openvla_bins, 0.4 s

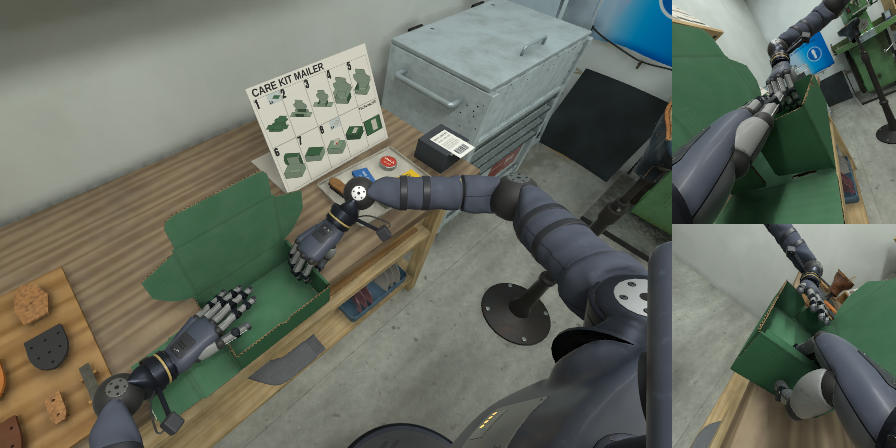R -56 119 836, -22 73 65, -72 33 -61, 5, tips 16 43 119, 20 61 123, 5 63 122, -12 64 120, -27 69 109. L -212 239 752, 43 22 88, -46 89 1, 30, tips 57 -103 75, 27 -143 97, 4 -153 102, -17 -145 98, -40 -122 87. Base. Camera 1578, 4 -63 -78

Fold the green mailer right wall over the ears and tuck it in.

128 128 128 128 128 128 0 128 133 127 129 123 127 128 123 128 128 127 128 128 123 128 128 128 128 128 128 128 81 128 128 128 128 128 128 128 128 128 128 128 128 128 126 124 128 128 128
